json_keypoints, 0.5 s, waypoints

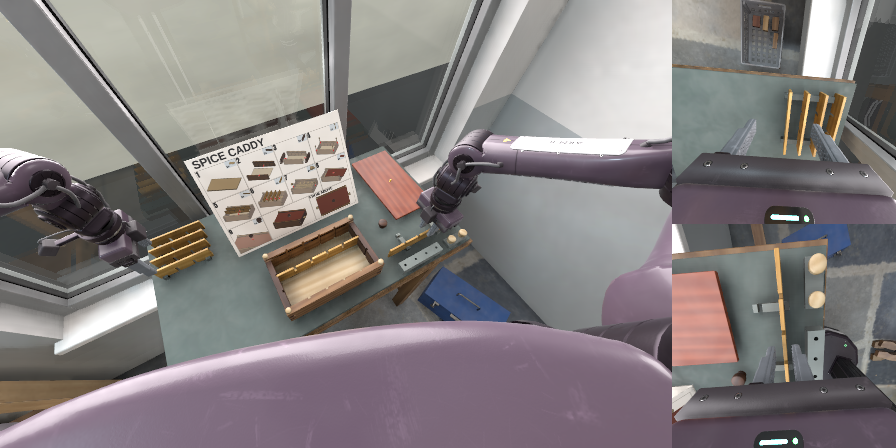R 450 -330 86, 0 0 -100, -93 -36 0, 22. L 442 408 150, 0 0 -100, 94 34 0, 78. Base. Camera 124 -10 709, 52 -8 -85, -15 -99 0
{"right": {"points": [449.0, -329.7, 206.1, 469.3, -322.7, 86.1, 429.7, -337.8, 86.0]}, "left": {"points": [442.9, 407.7, 269.6, 488.5, 425.1, 149.4, 396.3, 391.3, 149.7]}, "base": [0.0, 0.0, 0.000]}

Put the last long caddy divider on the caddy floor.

{"right": {"points": [448.2, -330.2, 167.5, 468.5, -323.4, 47.5, 428.7, -338.1, 47.5]}, "left": {"points": [443.1, 407.7, 269.6, 488.7, 425.0, 149.4, 396.4, 391.2, 149.8]}}
